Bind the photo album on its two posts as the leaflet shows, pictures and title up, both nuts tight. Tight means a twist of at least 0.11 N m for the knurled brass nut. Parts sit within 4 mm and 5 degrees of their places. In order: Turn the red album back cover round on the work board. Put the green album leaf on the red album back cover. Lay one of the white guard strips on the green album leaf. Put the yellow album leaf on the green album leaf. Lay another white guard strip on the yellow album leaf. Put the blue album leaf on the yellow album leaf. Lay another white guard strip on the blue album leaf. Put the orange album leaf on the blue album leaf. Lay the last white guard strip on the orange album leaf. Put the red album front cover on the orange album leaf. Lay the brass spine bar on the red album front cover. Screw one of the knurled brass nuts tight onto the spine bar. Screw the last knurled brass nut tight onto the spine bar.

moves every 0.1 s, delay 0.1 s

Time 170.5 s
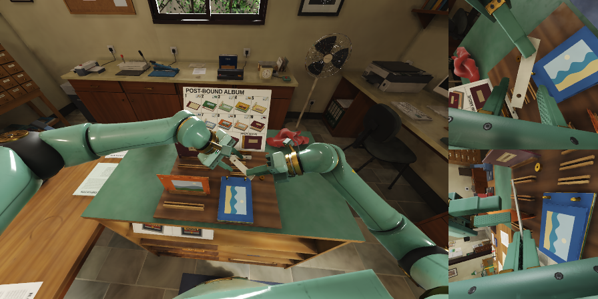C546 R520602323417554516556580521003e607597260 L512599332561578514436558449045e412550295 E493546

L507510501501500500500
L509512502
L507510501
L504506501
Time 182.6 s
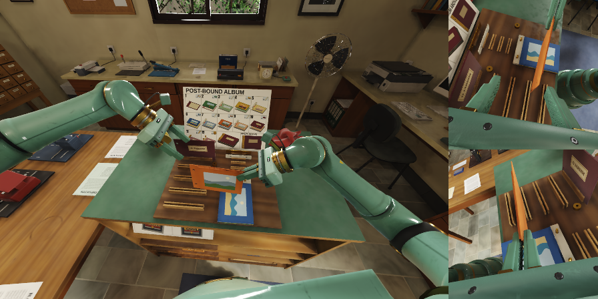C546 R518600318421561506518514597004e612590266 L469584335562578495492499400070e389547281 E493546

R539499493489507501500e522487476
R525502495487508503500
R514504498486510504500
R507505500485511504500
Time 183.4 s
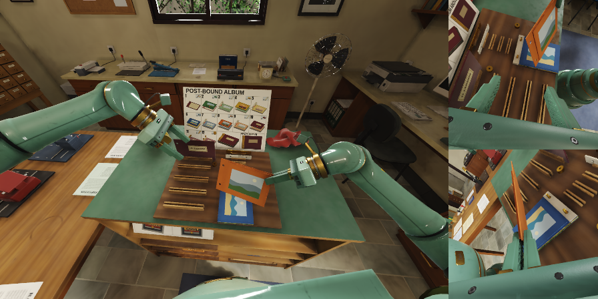C546 R534602316416555505539552576004e618589252 L469585335562578495492499400070e389547281 E493546

R502506500487512506500
R502507500488513507500
R502508499489513507500
R502508499489513507500e490513480
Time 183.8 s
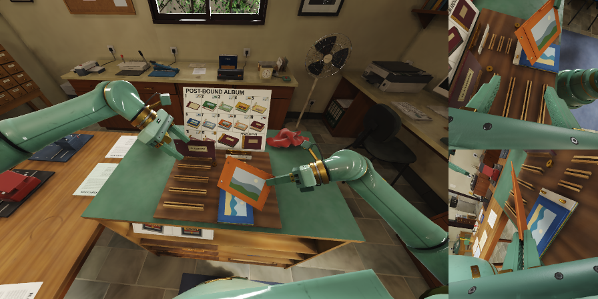C546 R535604316413548511545569556004e616593245 L469585335562578495492499400070e389547281 E493546

R502508499489513508500
R501508498490513508500
R499508494491513508500
R497508490492514509500
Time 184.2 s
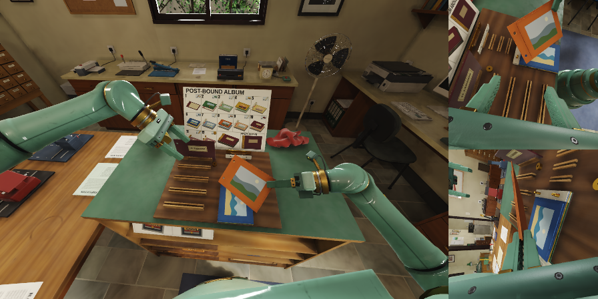C546 R536607315411540522546582535004e610599234 L469584335562578495492499400070e389547281 E493546

R495508487492515509500 L504502499
R494508486493515509500 L512505498500500501500
R494508486493515509500 L524509497500500502500
R495509485493515509500 L537514495501500502500
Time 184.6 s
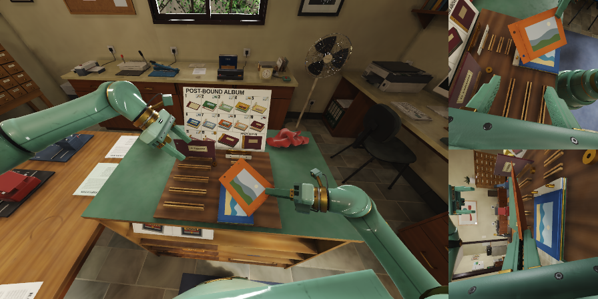C546 R534611309413532537539591515004e601603217 L473586335561579495492499400070e392548284 E493546

R494509486494515509500 L546517494501500503500
R490508486495515510500 L549517493501500503500
R488508486496515510500 L548518494501500503500
R487508486497515509500 L544521495500500503500
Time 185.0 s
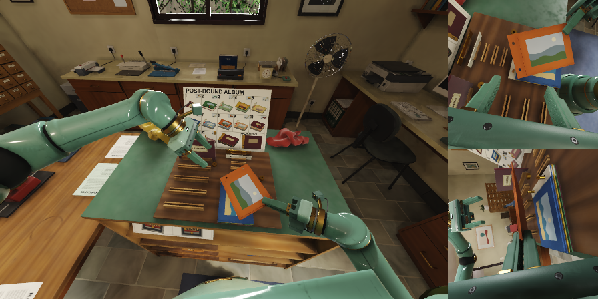C546 R530614303420524554527596499004e585602199 L493592332558582495492500400070e405551291 E493546

R486508487497516509500 L538528495
R484508486497516510500 L530537496
R483508486498515510500 L521537498
R482509487498515509500e450480474 L512528499
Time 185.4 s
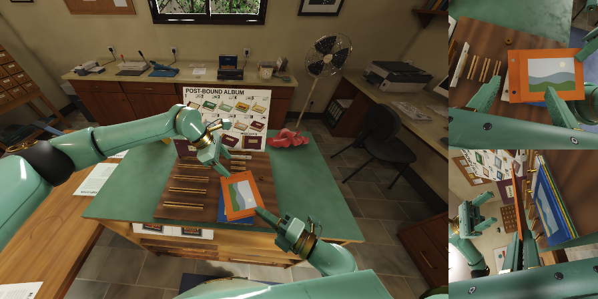C546 R524617297432516572512599489004e565597185 L508605331556583495491499400070e416558294 E493546

R484508489499513508500e458481480 L506517499
R489506492499510505500e476485488 L502508500
R494505495499505503500e490491493 L500503500501500501500
Re498497497
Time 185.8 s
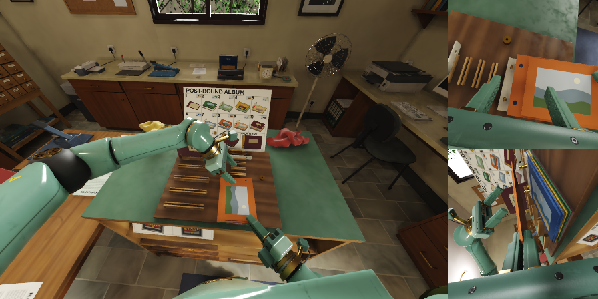C546 R518620293444511582500599486004e553591179 L511611331556583495492500400070e418561294 E493546

R500502499500500500500
hold
hold
hold
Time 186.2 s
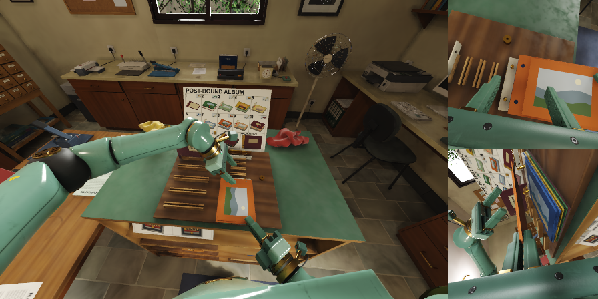C546 R518620293445511583500599486004e553590179 L511611330555583496492500400070e418561294 E493546

R500501503501500501500
R500501507
R501503511
R502504512
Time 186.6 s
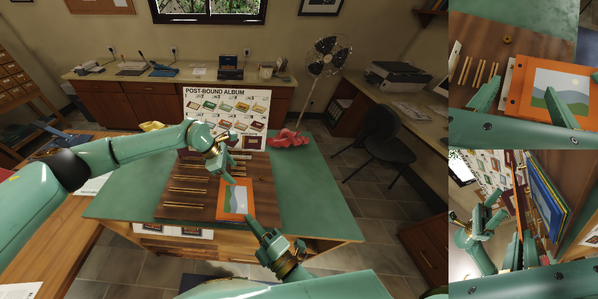C546 R518620296445510583499599487004e553593181 L510611330555583496492500400070e418561294 E493546

R501506509501500500500e506508508
R500507504e509506505
R500510501e508504503
R500512500e506503503
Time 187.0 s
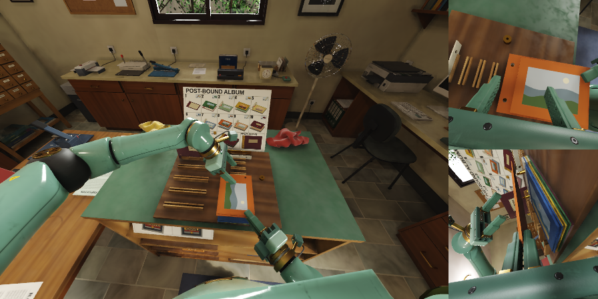C546 R518623298445510583499599488004e556596184 L510611330555583496492500400070e418560294 E493546

R500512500
R500509499
R500506499
hold
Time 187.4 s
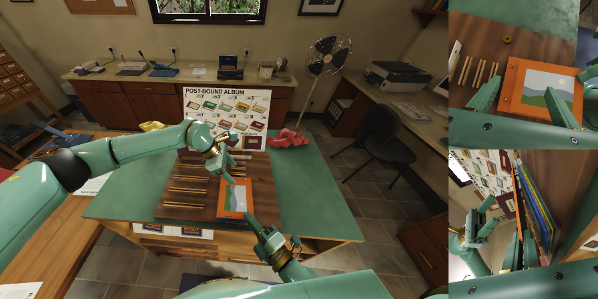C546 R518626298445510583499599488004e556597185 L510611330555583496492500400070e418561294 E493546

hold
hold
R500501499500500500516
hold
hold
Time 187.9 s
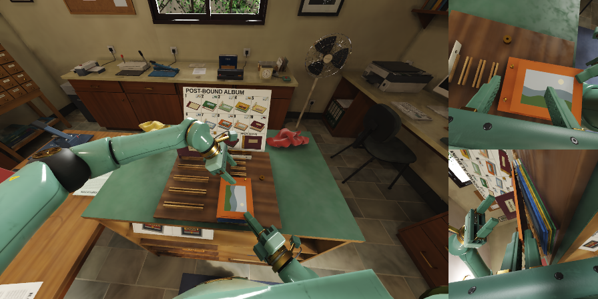C546 R518626298445510583499599487020e556597185 L510611330555583496492500400070e418561294 E493546

hold
R503501496
R508501489
R517501481
R528500475
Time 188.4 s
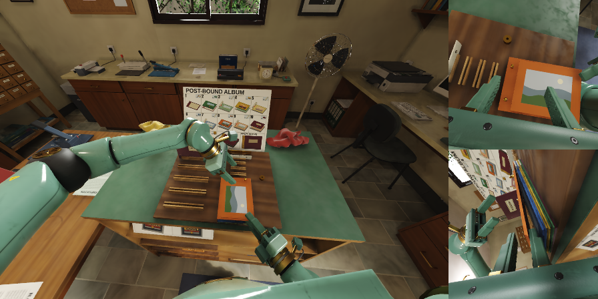C546 R520626295445510583499599487020e557594182 L511611330555583496492500400070e418561294 E493546

R533495478501498499500
R531488488503496497500
R523482498505493494500
R512476504507490491500
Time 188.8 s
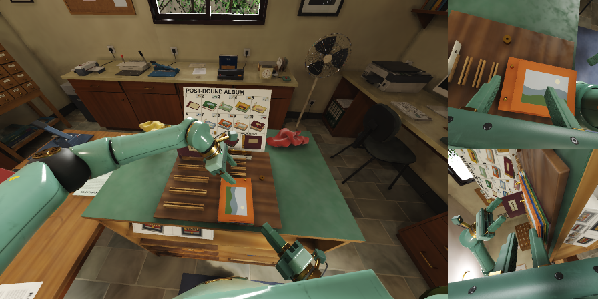C546 R533622288442510581503599490020e568589178 L510611330555583496492500400070e418561294 E493546

R504477509509489489500
R500485515510488489500e531512520
R499492521510488489500
R499496524509488489500
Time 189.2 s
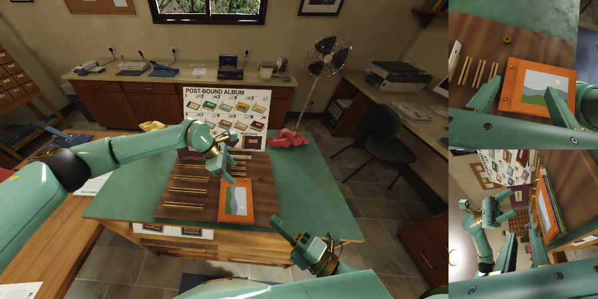C546 R535614293430510571519598505020e582593186 L510611331555583496492500400070e418561294 E493546

R498498524509488489500
R498499524509488489500
R498500525509488488500
R499500525509488488500
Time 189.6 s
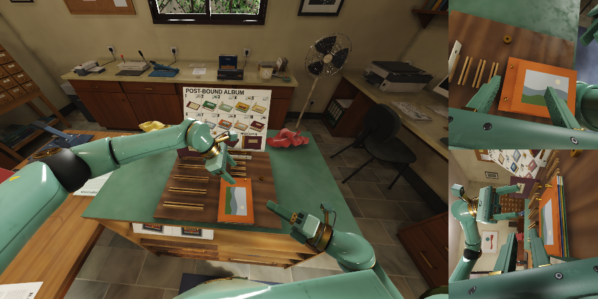C546 R534613304420514558533592523020e596600204 L510611330555583496492500400070e418561294 E493546

R499500524508488488500
R499499524509488488500
R499499524509488489500
R500500525509488489500
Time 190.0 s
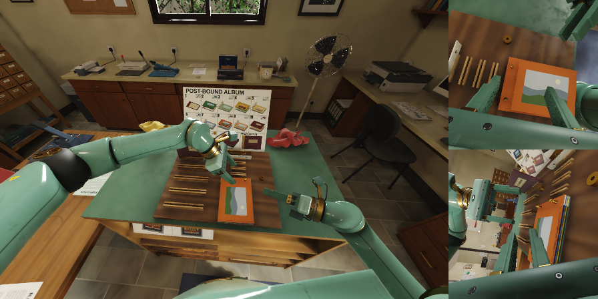C546 R534612315414522545542580542020e605601224 L510611330555583496492500400070e418561294 E493546

R500500525509488488500
R499500524509488488500
R499502524509488489500
R498504525509488489500
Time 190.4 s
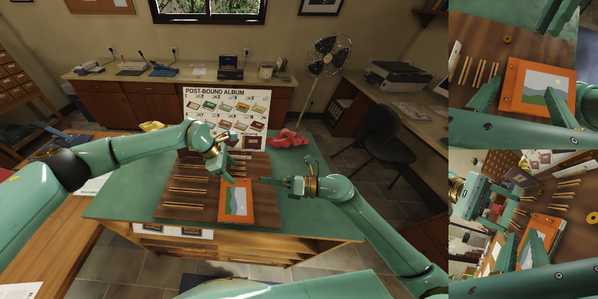C546 R534612326411532533546565560020e610599243 L510611330555583496492500400070e418561294 E493546

R497506525509488488500
R496508526509488488500e496492541
R496509526509489488500e493492539
R496509525509489488500e492490538
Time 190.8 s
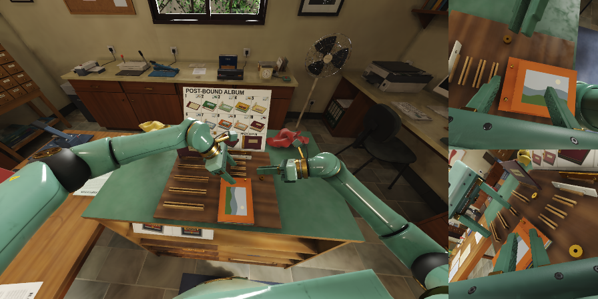C546 R532614338412543521543548576020e608595261 L510611330555583496492500400070e418561294 E493546

R496509525509488488500
R496509526509488488500
R496509527509488488500
R496509526509488489500
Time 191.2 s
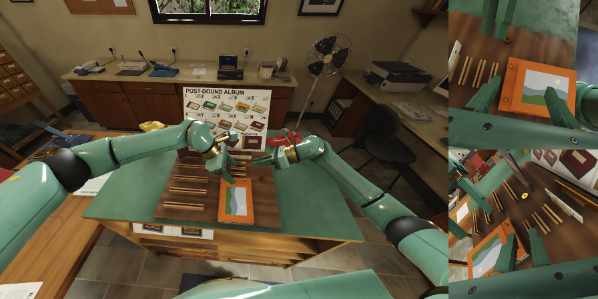C546 R530618349418556512534530589020e603590278 L510611330555583496492500400070e418561294 E493546

R497509526509489488500
R497509526510489488500
R497508527510488488500
R496509527509488489500
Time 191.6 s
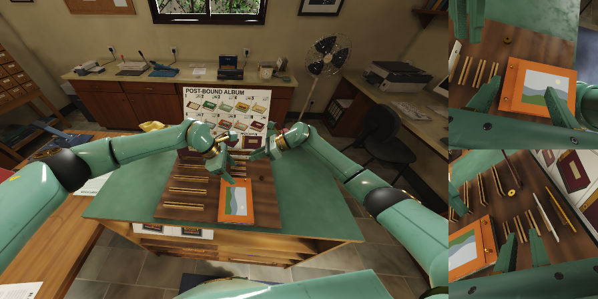C546 R529622361427568507521512597020e595583291 L510611330555583496492500400070e418561294 E493546

R497507523508491490500
R498505516506494493500
R500503508503496496500
R500502503
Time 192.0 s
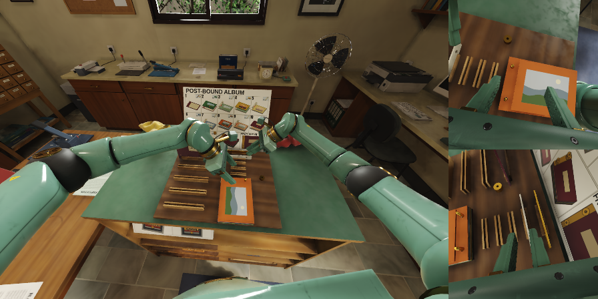C546 R528624370435576505509501600020e588578299 L510611330555583496492500400070e418561294 E493546

R500501501501500499500
hold
R500501499
hold
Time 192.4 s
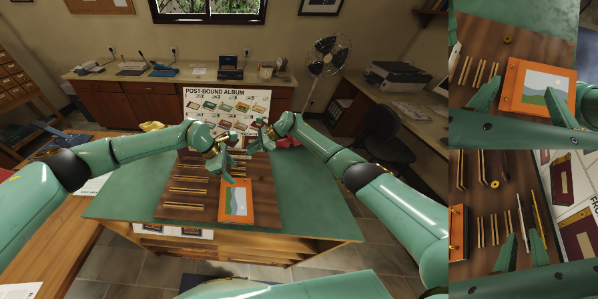C546 R528624370436577505508500600020e587578299 L510611330555583496492500400070e418561294 E493546

R500503499
R500505500
R499510500
R499516499500501501500
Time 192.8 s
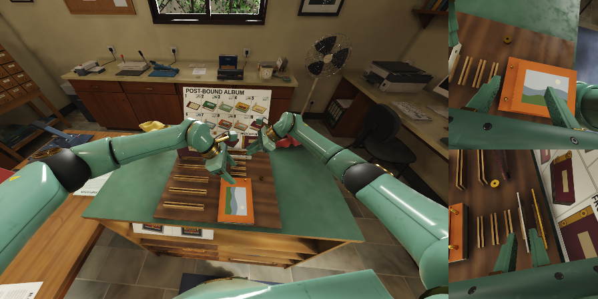C546 R528625370436577505508500600020e587579299 L510611330555583496492500400070e418561294 E493546

R500520499
R500519500
R500515500
R500510500
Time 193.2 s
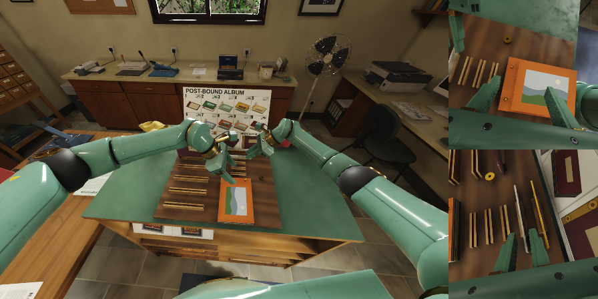C546 R528633370436576506509500600020e584581298 L510611330555583496492500400070e418561294 E493546

R500506499
hold
R500501500
hold
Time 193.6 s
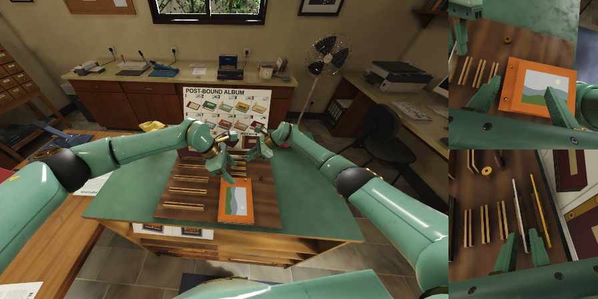C546 R528635370436576506509500600020e584582298 L510611330555583496492500400070e418561294 E493546

hold
hold
R500501500500500500480 L500501500500500500475
hold
hold
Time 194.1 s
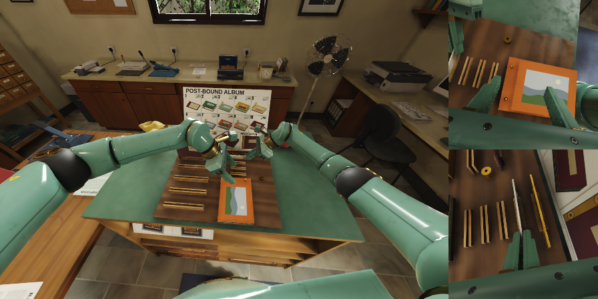C546 R528635370436576506509500600003e584581298 L510611331555583495492500400045e418561294 E493546

hold
R500500499
R500496499
R500491499 L500500499
R499484496498501500500
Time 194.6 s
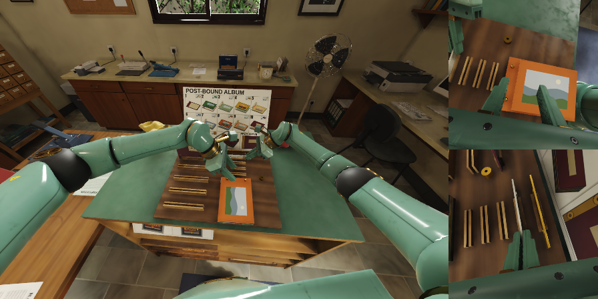C546 R528634370436576506509500600003e585581298 L510611331555583495492500400045e418561294 E493546

R499480492496504501500
R498482486493507503500e515504491
R497486480489510505500
R496488477488512506500 L500500500501501500500
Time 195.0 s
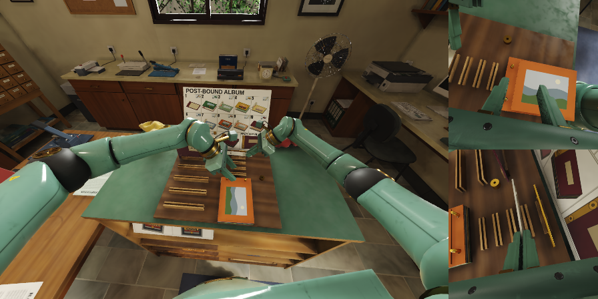C546 R527626365434575505517508598003e591582295 L510611330555583495492500400045e418561294 E493546

R496488476487512506500 L500499500503502500500
R496489476487512506500 L501498499506505499500
R496489477487512505500 L500496499509509499500
R496489477487512505500 L500494500511511500500
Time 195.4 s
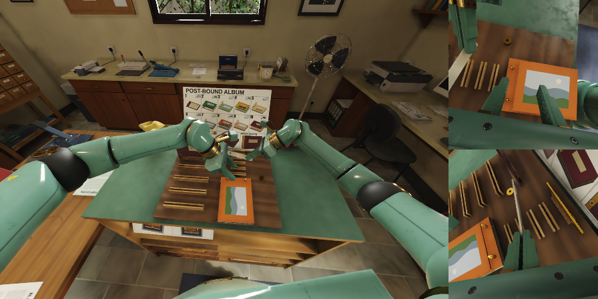C546 R525620355429570505534528590003e597586287 L511610330556583498486507401045e417560294 E493546

R496489477488512506500 L501493500512512500500
R496489476488512506500 L501493501513512500500
R496488477487512505500 L501493500513512499500
R496488477487512505500 L500493500512512499500
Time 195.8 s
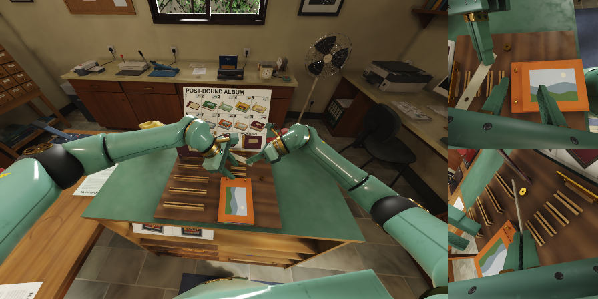C546 R524615345425565506547547575003e603589280 L511607331556583503469525408045e415557294 E493546

R496489477487512506500e507509481 L500493500512513500500
R496489477487512506500e505510480 L501493500513513500500
R496489477487512506500 L501493500513512499500
R496489477488512505500 L500493500512512499500
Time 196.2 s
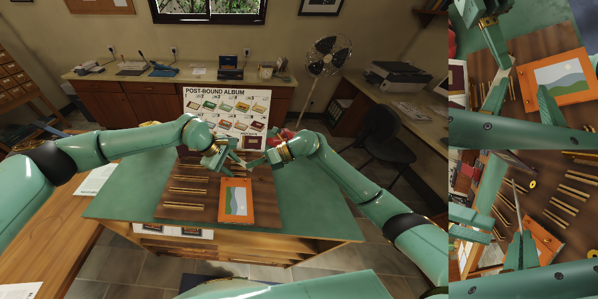C546 R522610336421560509554564555003e605593271 L511603331557582508452541422045e413555294 E493546

R496489478488512505500 L500494500512512500500
R497490478488512505500 L501494500512511500500
R497490479488511505500 L501493500512511499500
R497493484491509504500 L501495500509509499500
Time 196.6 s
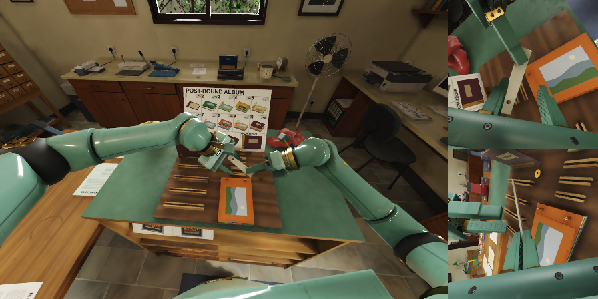C546 R521605326418556513557576531003e608596262 L511600331560579512440554441045e411553294 E493546

R498496490494506503500 L500497499505505500500
L500499499502502500500
R500500499
hold
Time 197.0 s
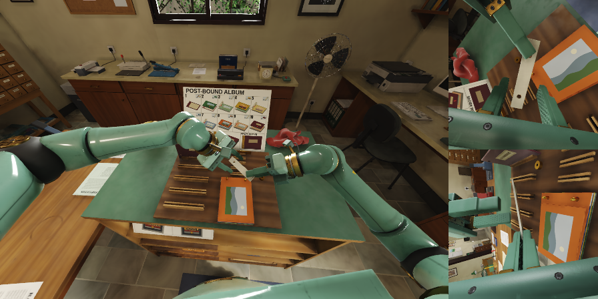C546 R520603322417554515556580521003e608597260 L512599331561578514436558449045e411553294 E493546

L500501500
L500502500
R500501499 L502504501
L504507501
L507510502
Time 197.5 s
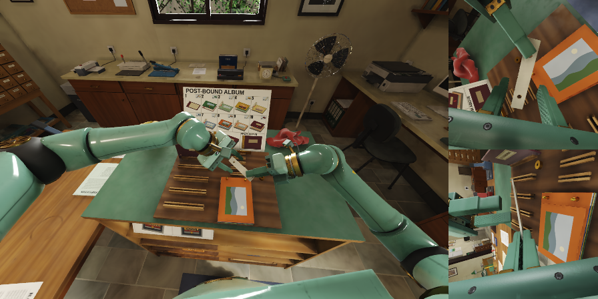C546 R520603322417554515556580521003e608597260 L512600331561578514437558449045e412553294 E493546

L508512502
L506510502
L504506501
L502504500
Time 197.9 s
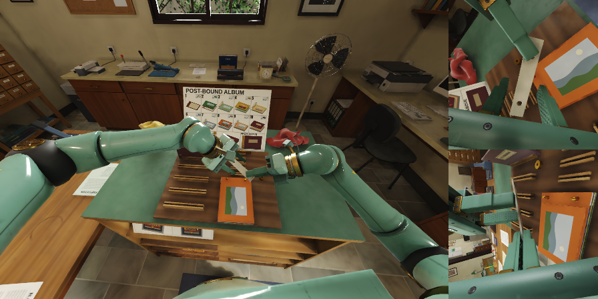C546 R520603322417554515556580521003e608597260 L515603332561578514437558449045e415556295 E493546

hold
hold
hold
L499500500500500500460
L499500500500500500460
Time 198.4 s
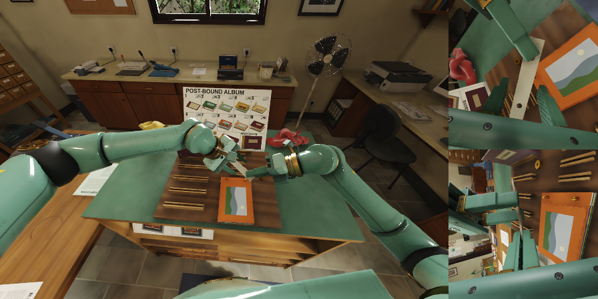C546 R520603322417554515556580521003e608597260 L515604332561578514437558449045e415556295 E493546

L500501500501500500466
hold
L500501499500500500500
hold
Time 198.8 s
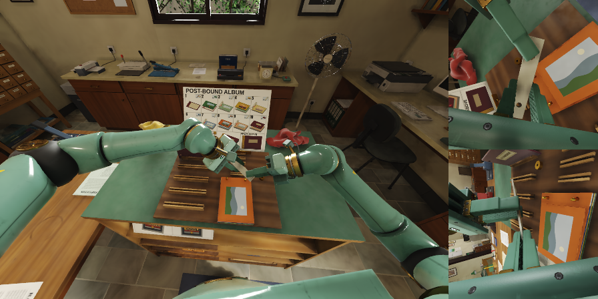C546 R520603322417554515556580521003e608597259 L515604332561578514437558449021e415556295 E493546

hold
hold
hold
R500501500500500500529
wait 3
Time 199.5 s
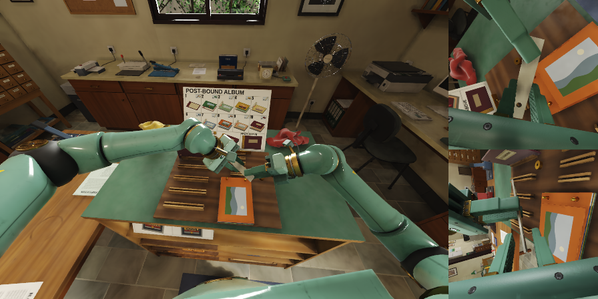C546 R520603322417554515556580521032e608597260 L515604332561578514437558449021e415556295 E493546

R502499499
R505497498
R511494498 L500502500500499501500
R517491499502499500500 L500503499499498502500
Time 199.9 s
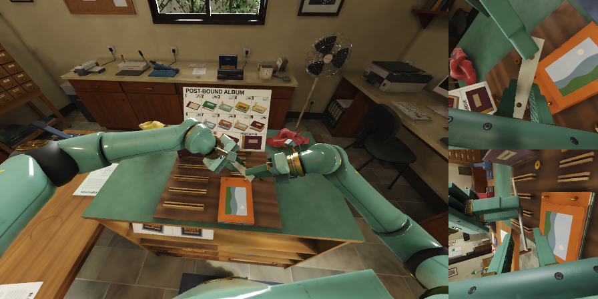C546 R522601322417554515556580521032e610595259 L515604332560578514437558449021e415556295 E493546

R518493504505496499500 L499505498497495503500
R515497511509492498500 L498509498494490505500
R511501517512490498500 L498512497492487507500
R509504519513489497500 L498513497492485508500
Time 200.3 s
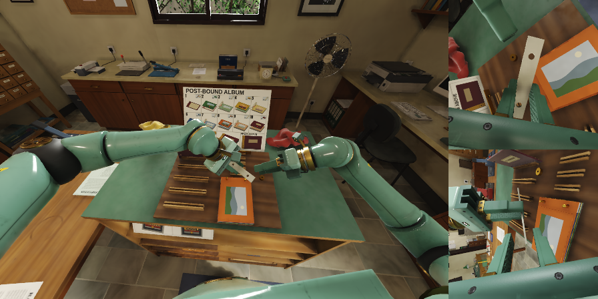C546 R529599326417554513555575537032e613591261 L515607331553584515440549436021e418554296 E493546

R509505520514489497500 L498513496492485509500
R509505520514489497500 L497513496492485509500
R508505520514489497500 L497513496492485509500
R508505521515489497500 L497513496491485508500
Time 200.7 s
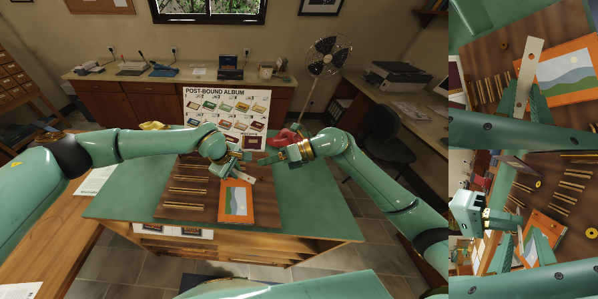C546 R533600335418556511550562560032e613588268 L513613330538591515452533419021e424553298 E493546

R508505520515489497500 L497513495491485508500e515500503
R509505520514489497500 L498512494492485508500
R509505520514489497500 L498512494492486509500
R508505520514489497500 L498512495491486509500
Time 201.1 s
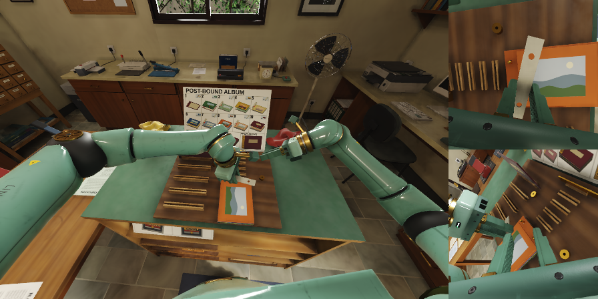C546 R537602344418557508540545580032e611585274 L512618328524597510469517406021e431553299 E493546

R508505521515489497500 L497512495491485508500
R508505521515489497500 L497512494492485508500
R508505521515489497500 L498510495493488507500
R509505520514489497500 L499508496495492505500
